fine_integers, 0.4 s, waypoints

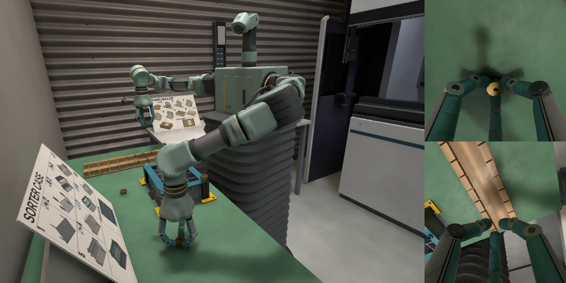R 351 -399 196, 0 -1 -100, -92 -40 0, 14, tips 0 -15 147, 13 7 147, -13 7 146. L 562 236 15, 0 -1 -100, -70 -72 1, 20, tips 0 18 145, 15 -8 146, -17 -9 146. Base. Camera 816 700 472, -60 -73 -32, -77 64 -3
35099,-39855,19602,26223,-17225,84,1381,0,-1497,14673,1279,740,14685,-1313,719,14637,56179,23635,1485,29045,-11785,53,2014,0,1795,14530,1511,-830,14556,-1680,-893,14574,0,0,0

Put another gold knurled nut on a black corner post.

35089,-39854,19602,26219,-17223,91,1370,0,-1421,14668,1349,704,14665,-1384,713,14635,56192,23570,2801,29100,-11656,46,510,0,19,13601,-876,456,12970,913,503,12874,9,3,-4
